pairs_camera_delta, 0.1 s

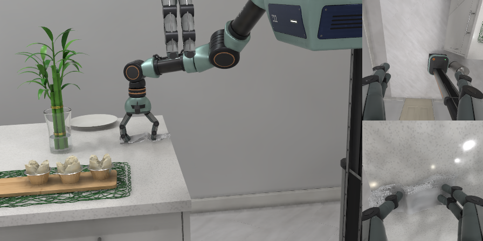R -146 58 1744, 2 97 26, -99 5 -10, 74, tips 0 -49 145, 12 46 147, -12 38 146. L -9 -116 733, 4 97 25, -12 -25 96, 126, tips 0 75 145, 12 -74 147, -12 -74 147. Camera 1415, -4 -97 -25

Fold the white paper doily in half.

R: position x=-2 y=+7 z=+1 rotation rx=+0.3 ry=+0.1 rz=-0.4 grip=-4 thumb thumb_x=+0 thumb_y=+3 thumb_z=+0 index index_x=+0 index_y=-1 index_z=+0 middle middle_x=+0 middle_y=-1 middle_z=+0 | L: position x=+0 y=+0 z=+0
